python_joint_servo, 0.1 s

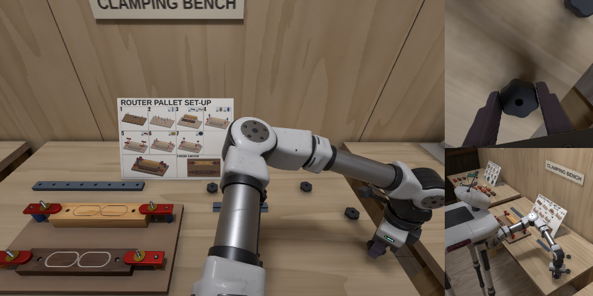R joints 2 104 101 102 78 76 -147, 552 -404 39, 1 -1 -100, 70 -71 1, 40. Torso joints 555. Base. Head 0 37. Camera 257 0 581, 80 0 -60, 0 -100 0
arm.servo_j([0.044, 1.824, 1.761, 1.782, 1.368, 1.329, -2.558])
arm.gripper.move(0.040)
torso.move(0.555)
base.move(0.000, 0.000, 0.000)
head.move(0.000, 0.640)

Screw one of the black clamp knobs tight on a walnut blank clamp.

arm.servo_j([-0.004, 1.874, 1.703, 1.805, 1.310, 1.370, -2.535])
arm.gripper.move(0.001)
head.move(-0.002, 0.640)
